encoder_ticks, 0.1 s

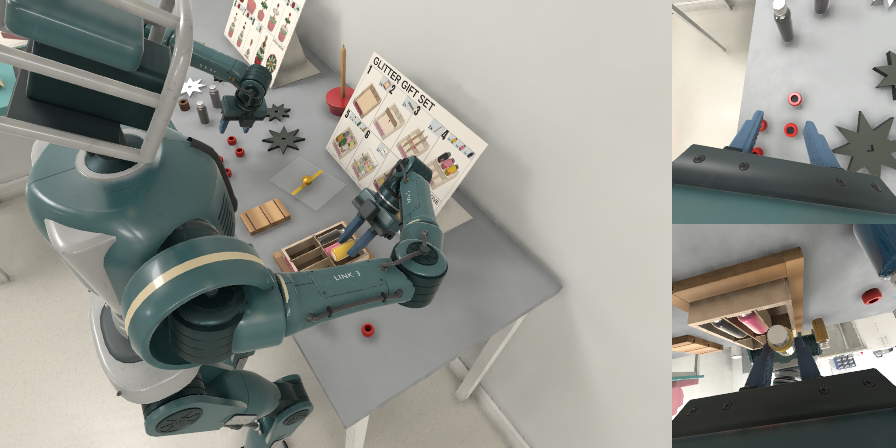R joints 74 11 -94 65 -61 106 -124, 373 -43 83, -75 -1 -66, 1 -100 0, 29. L joints 101 77 -124 116 -108 97 -57, 309 454 88, -26 44 -86, 94 -7 -32, 56. Torso joints 401. Base. Camera 55 -528 868, 32 54 -78, 86 -51 0
2895,2175,974,2782,1349,3251,635,29,3202,2920,633,3367,822,3151,1398,56,401,0,0,2048

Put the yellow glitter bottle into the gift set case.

2889,2173,972,2778,1346,3247,632,24,3211,2970,621,3360,746,3167,1436,56,400,0,0,2048
